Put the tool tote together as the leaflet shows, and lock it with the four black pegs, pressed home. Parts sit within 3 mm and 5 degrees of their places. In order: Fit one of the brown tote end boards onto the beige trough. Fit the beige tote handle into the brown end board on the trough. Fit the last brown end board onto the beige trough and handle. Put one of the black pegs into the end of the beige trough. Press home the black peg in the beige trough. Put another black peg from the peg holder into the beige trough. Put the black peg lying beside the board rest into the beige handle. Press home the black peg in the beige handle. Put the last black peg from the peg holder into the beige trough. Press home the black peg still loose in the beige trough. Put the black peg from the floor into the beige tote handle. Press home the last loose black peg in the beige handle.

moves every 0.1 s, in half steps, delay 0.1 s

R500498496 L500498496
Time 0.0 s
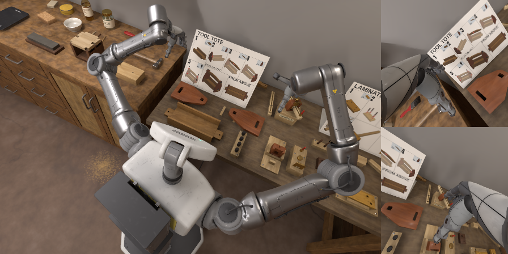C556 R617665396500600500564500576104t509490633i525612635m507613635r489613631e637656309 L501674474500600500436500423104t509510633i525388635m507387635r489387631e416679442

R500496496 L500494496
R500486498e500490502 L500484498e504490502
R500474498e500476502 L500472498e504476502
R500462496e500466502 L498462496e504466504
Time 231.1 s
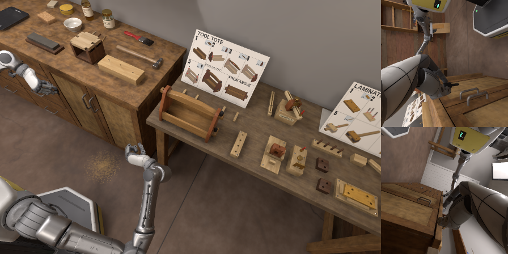C556 R453747378480528594402491482018t515527634i516574635m507547580r489543571e466755256 L337737452563572530459498591005t516465635i517436636m507452572r489455564e225716423

Re502496502 Lt499494499
Lt499494499
Lt499494499
Lt499495498
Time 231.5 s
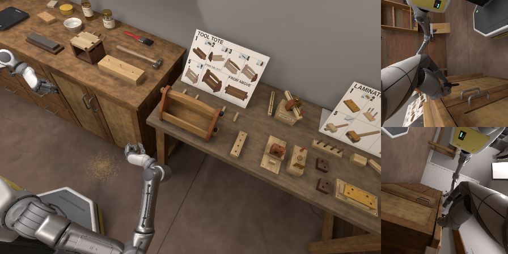C556 R453746378480528594402491482018t515527634i516574635m507547580r489543571e467754256 L338736452563572530459498591005t516465634i517436635m507452572r489455564e225715423

Lt499495498
Lt499495498
R498492498e500494504 L498492500t499494499e502496502
R498482498e500486504 L498484500t499494499e502486502
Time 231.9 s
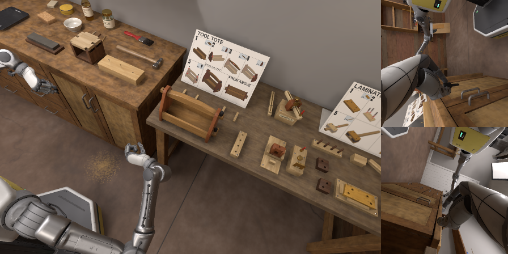C556 R453746378480528594402491482018t515527634i516574635m507547580r489543571e467754256 L338736452563572530459498591005t516465634i517436635m507452572r489455564e225714423

R498474498e502476504 L498474498t499494499e502478502
R498466500e502468504 L498466498t499495499e502470502
R500458500e502460504 L498458498t499495499e502462502
R500452498e502458504 L498452498t499495498e502458502
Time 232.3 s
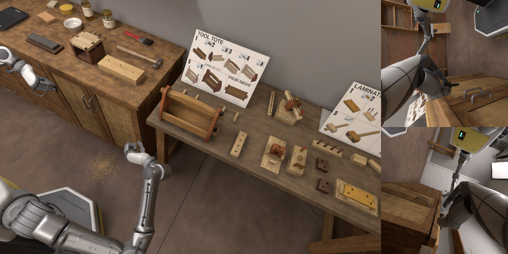C556 R453741378480528594402491482018t515527634i516574635m507547580r489543571e467749256 L338730452563571530459498591005t516465635i517436635m507452572r489455564e225710423

R498448498e502458504 L498448498t499494498e504458502
R498450498e502458504 L498450498t499494498e504458502
R498456498e502458504 L500456498t499495499e504460502
R498460498e500462504 L500462498t499495499e502464502
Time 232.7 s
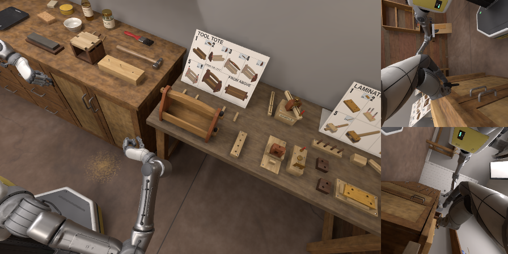C556 R453730378480528594402491482018t515527634i516574635m507547580r489543571e467739256 L337720452563571531459497591005t516465634i517436635m507452572r489455564e225700423

R498458500e500460504 L498458500t499495499e502462502
R498454500e502456504 L498454500t499494499e502458502
R498458498e502458502 L498458498t499494499e502460502
R498462498e500464502 L498462498t499494498e502464502
